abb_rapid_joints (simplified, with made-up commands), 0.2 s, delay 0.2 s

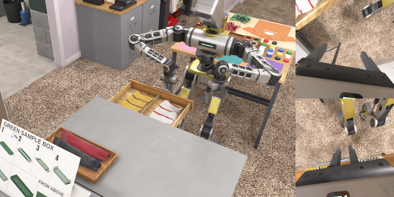R joints 75 57 -103 135 -101 79 83, 228 -181 777, -24 3 -97, 6 100 1, 24. L joints 84 46 -77 115 88 -99 -65, 404 164 923, 5 0 -100, -74 68 -4, 106. Torso joints 346. Base. Camera 1868 387 1952, -74 -33 -59, -44 90 5
T_ROB_R: MoveAbsJ [74.5,56.8,-103.3,135.1,-100.5,78.9,82.5], v10, fine, tool0;
T_ROB_R: g_MoveTo 23.9;
T_ROB_L: MoveAbsJ [84.4,45.7,-77.1,114.5,87.7,-98.5,-64.5], v10, fine, tool0;
T_ROB_L: g_MoveTo 105.7;
Set_torso [346.2];
Set_base [0.0,0.0,0.0];

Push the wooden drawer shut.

T_ROB_R: MoveAbsJ [72.6,62.1,-107.1,133.6,-104.8,75.4,76.7], v150, fine, tool0;
T_ROB_L: MoveAbsJ [83.5,51.9,-75.9,117.5,90.4,-99.5,-55.1], v150, fine, tool0;
T_ROB_L: g_MoveTo 109.7;
Set_torso [348.9];
Set_base [0.2,0.0,0.0];
